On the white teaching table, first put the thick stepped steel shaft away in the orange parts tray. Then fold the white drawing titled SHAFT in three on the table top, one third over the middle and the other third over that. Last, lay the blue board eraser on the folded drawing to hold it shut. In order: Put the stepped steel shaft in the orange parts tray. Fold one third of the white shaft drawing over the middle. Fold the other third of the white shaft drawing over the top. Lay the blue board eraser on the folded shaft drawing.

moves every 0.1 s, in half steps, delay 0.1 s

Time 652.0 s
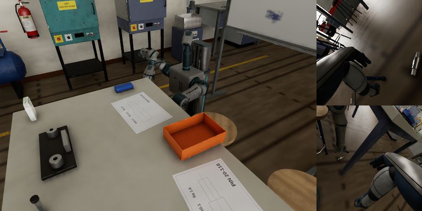C536 R481688590500600500467500405093t515490622i521603619m504605623r487605619l472602598e461668693 L515810478514599496473507596060t515490622i521415623m504415622r487414619l472414605e531685519

L460436450487458511500e481480525
L456436460491460514500e483478525
L451438470493462516500e485480523
L449442477495466518500e487482521
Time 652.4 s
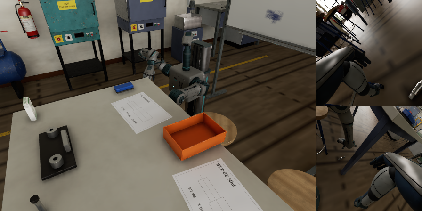C536 R481688590500600500467500405093t515490622i521603619m504605623r487605619l472602598e461668693 L505796467507599491443511582060t515490622i521415623m504415622r487414619l472414605e527681524

L453450486497474518500e489484519
L454456492499478518500e491486516
L460464494501482514500e493490514
L472474497501488510500e496492510
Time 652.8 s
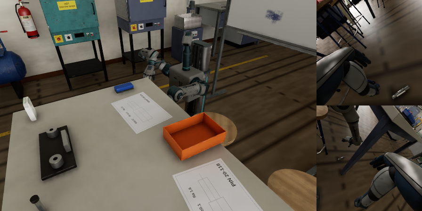C536 R481688590500600500467500405093t515490622i521603619m504605623r487605619l472602598e461668693 L494785464494599489427503569060t515490622i521415623m504415622r487414619l472414605e524677528

L482484499500494506500e498494506
Le498498504
hold
hold
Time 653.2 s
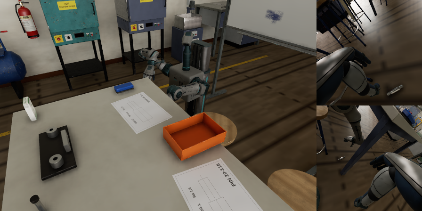C536 R481688590500600500467500405093t515490622i521603619m504605623r487605619l472602598e461668693 L491782464491599489425500566060t515490622i521415623m504415622r487414619l472414605e524676529

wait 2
R500504500 L500504500
R500510500e500510500 L500510500e500510500
R500518500e500520500 L500518500e502518500
R500526500e500528500 L500526500e502526500
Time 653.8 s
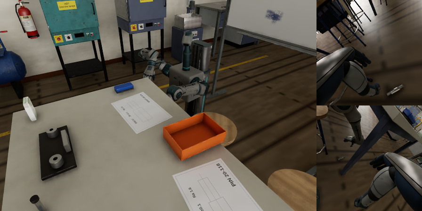C536 R481689590500600500467500405093t515490622i521603619m504605623r487605619l472602598e461669693 L491783464491599489425500566060t515490622i521415623m504415622r487414619l472414605e523677529

R500534500e500534500 L500534500e500534500
R500542500e500538500 L500542500e500540500
R500548500e500542502 L500548500e498546500
R500548500e500542502 L500548500e498546500
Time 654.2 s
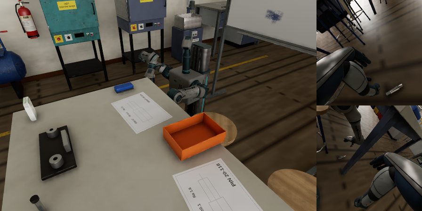C536 R481697590500600500467500405093t515490622i521603619m504605623r487605619l472602598e461676693 L491791464491599489425501566060t515490622i521415623m504415622r487414619l472414605e523685529

R500544500e500540500 L500544500e500542500
R500538500e500538500 L500538500e500538500
R500534500e500538500 L500536500e500536500
R500536500e500538500 L500536500e500536500
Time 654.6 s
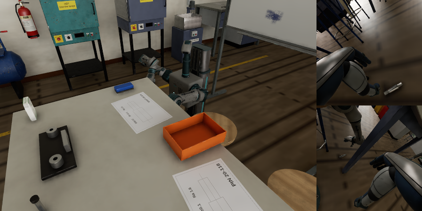C536 R481707590500600500467500405093t515490622i521603619m504605623r487605619l472602598e461685693 L491800464491599489425501566060t515490622i521415623m504415622r487414619l472414605e523694529

R500538500e500538500 L500536500e500536500
R500536500e500536500 L500536500e500536500
R500536500e500536500 L500536500e500536500
R500536500e500536500 L500538500e500536500
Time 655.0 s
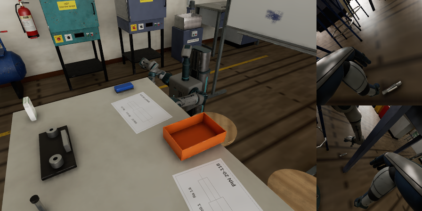C536 R481715590500600500467500405093t515490622i521603619m504605623r487605619l472602598e461694693 L491808464491599489425501566060t515490622i521415623m504415622r487414619l472414605e523702529

R500534500e500534500 L500534500e500534500
R500534500e500534500 L500534500e500534500
R500532500e500534500 L500532500e500534500
R500534500e500536500 L500536500e500536500
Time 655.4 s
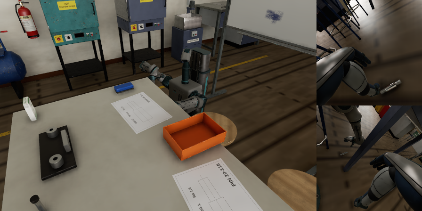C536 R481723590500600500467500405093t515490622i521603619m504605623r487605619l472602598e461701693 L491816464491599489425501566060t515490622i521415623m504415622r487414619l472414605e523710529

R500536500e500536500 L500536500e500536500
R500538500e500536500 L500538500e500536500
R500536500e500536500 L500534500e500534500
R500534500e500534500 L500534500e500534500
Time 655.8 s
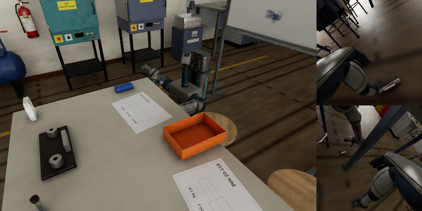C536 R481731590500600500467500405093t515490622i521603619m504605623r487605619l472602598e461709693 L491824464491599489425501566060t515490622i521415623m504415622r487414619l472414605e523718529

R500534500e500534500 L500534500e500534500
R500536500e500536500 L500538500e500536500
R500536500e500536500 L500536500e500536500
R500534500e502534500 L500534500e500534500
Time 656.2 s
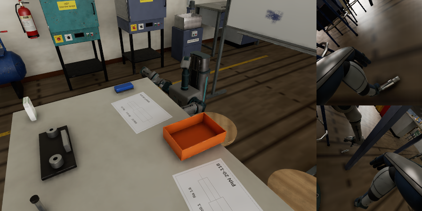C536 R481738590500600500467500405093t515490622i521603619m504605623r487605619l472602598e461717693 L491832464491599489425501566060t515490622i521415623m504415622r487414619l472414605e523726529

R500536500e500536500 L500536500e500536500
R500534500e500536500 L500534500e500534500
R500534500e500536500 L500534500e500534500
R500538500e500538500 L500536500e500538500
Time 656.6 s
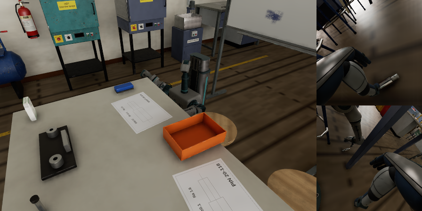C536 R481746590500600500467500405093t515490622i521603619m504605623r487605619l472602598e461725693 L491840464491599489425501566060t515490622i521415623m504415622r487414619l472414605e523733529

R500540500e500538500 L500540500e500538500
R500536500e500536500 L500538500e500536500
R500534500e500536500 L500534500e500534500
R500534500e500536500 L500534500e500534500
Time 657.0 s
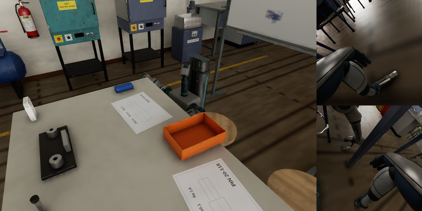C536 R481754590500600500467500405093t515490622i521603619m504605623r487605619l472602598e461733693 L491848464491599489425501566060t515490622i521415623m504415622r487414619l472414605e523742529

R500532500e500534498 L500532500e500532500
R500526500e500532498 L500528500e502528500
R500518500e502524498 L500518500e502520500
R500510500e502512498 L500508500e502510500
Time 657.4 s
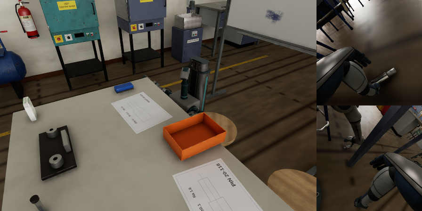C536 R481761590500600500467500406093t515490622i521603619m504605623r487605619l472602598e461740693 L491855464491599489425500566060t515490622i521415623m504415622r487414619l472414605e523749529

Le500502500
hold
R500502500
hold
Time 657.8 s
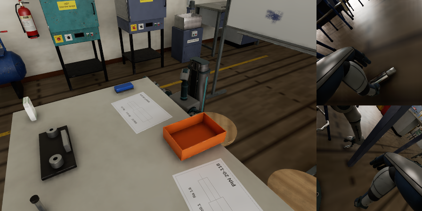C536 R481762590500600500467500406093t515490622i521603619m504605623r487605619l472602598e461742693 L491855464491599489425500566060t515490622i521415623m504415622r487414619l472414605e524750529

Lt500499500i500503500m500501500r500501500l500501500
L498514500504500498500t500496500i500504500r500504500l500503501
L494532498510498493500t501484498i500510500m500505500
L494544496515498489500t500495499i500504500m500502500
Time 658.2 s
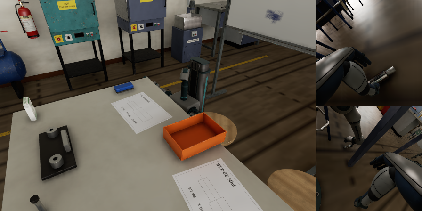C536 R481762590500600500467500406093t515490622i521603619m504605623r487605619l472602598e461742693 L491858464493599491425500566056t515487622i521418623m504416622r487417619l472415606e524751529

L494544498515500489500t501486498i500509500m500505500
L496532498510500493500t500503500i499500500m500501500
Lt499507501i500496500
hold
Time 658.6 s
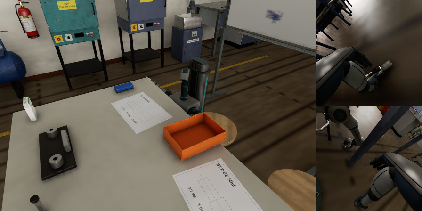C536 R481762590500600500467500405093t515490622i521603619m504605623r487605619l472602598e461742693 L490866464500600501424499565041t516478621i521425623m504420622r487418619l472417606e524764525

hold
hold
L500504500
L500508500
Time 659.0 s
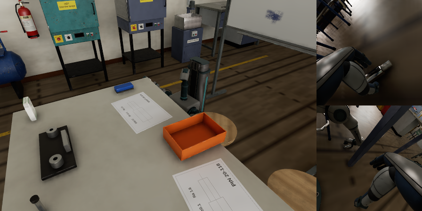C536 R481762590500600500467500405093t515490622i521603619m504605623r487605619l472602598e461742693 L490865464500600501424499565052t515486622i521419623m504419622r487418619l472417606e524765525

L500512500
L500512498
L500510498
L502508500
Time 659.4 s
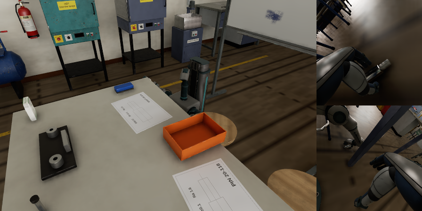C536 R481762590500600500467500405093t515490622i521603619m504605623r487605619l472602598e461742693 L490868464500600501424499565052t515486622i521419623m504419622r487418619l472417606e524767525

L500506500
L500506500
L500508500
L500508500
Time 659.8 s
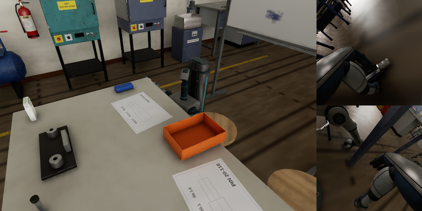C536 R481762590500600500467500405093t515490622i521603619m504605623r487605619l472602598e461742693 L490869464500600501424499565052t515486622i521419623m504419622r487418619l472417606e524768525

L500508500
L500506500
L500500500m500499501
hold
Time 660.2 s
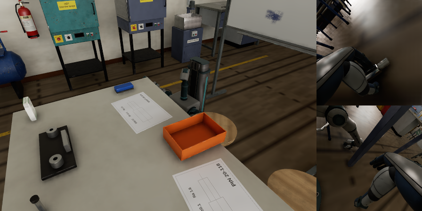C536 R481762590500600500467500405093t515490622i521603619m504605623r487605619l472602598e461742693 L490870464500600500424500565052t515486622i521419623m504420622r487418619l472417606e524770525

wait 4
L500500502
L500498502
L500498500m499499500
hold
